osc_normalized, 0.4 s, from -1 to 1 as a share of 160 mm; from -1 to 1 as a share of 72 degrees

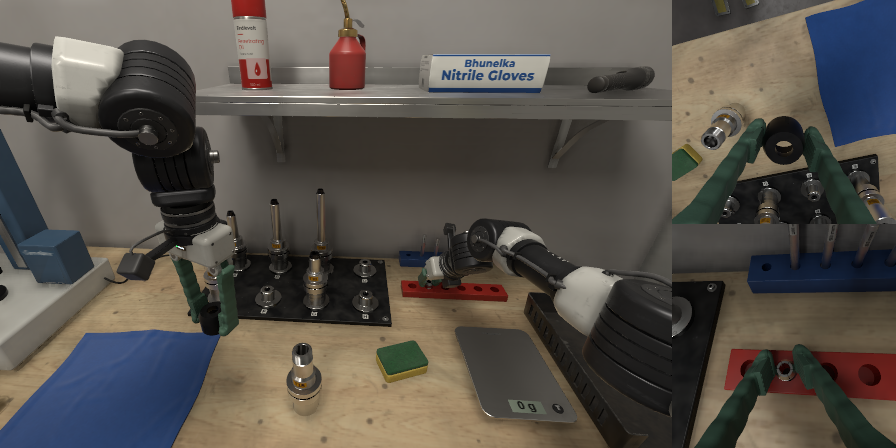R 929 -201 944, 63 12 -76, 19 -98 0, 21. L 560 221 1134, 0 0 -100, 39 92 0, 41. Camera 205 7 1490, 88 6 -46, 7 -100 0

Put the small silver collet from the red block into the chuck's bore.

[-0.003, -0.001, 0.105, 0.000, 0.000, 0.000, 1.00, 0.000, 0.000, 0.000, 0.000, 0.000, 0.000, 0.49]
